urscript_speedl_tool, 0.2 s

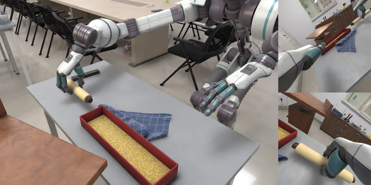R -313 523 843, 1 100 0, -75 1 -66, 32, tips 21 26 153, 30 78 154, 6 78 155. L 302 453 593, -12 99 -7, 85 14 51, 35, tips 72 -128 92, 38 -177 119, 6 -189 126. Base. Camera 1363, -1 55 84, 100 2 0

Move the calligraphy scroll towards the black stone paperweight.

speedl(in_tool([-0.015, 0.028, 0.057, 0.00, -0.01, 0.03]), a=5) # right
rq_move(218) # right
set_thumb([0.000, 0.000, 0.000]) # right
set_index([0.000, 0.000, 0.000]) # right
set_middle([0.000, 0.000, 0.000]) # right
speedl(in_tool([0.000, 0.000, 0.000, 0.00, 0.00, 0.00]), a=5) # left
rq_move(180) # left
set_thumb([0.000, 0.000, 0.000]) # left
set_index([0.000, 0.000, 0.000]) # left
set_middle([0.000, 0.000, 0.000]) # left
set_base([0.000, 0.000, 0.00])
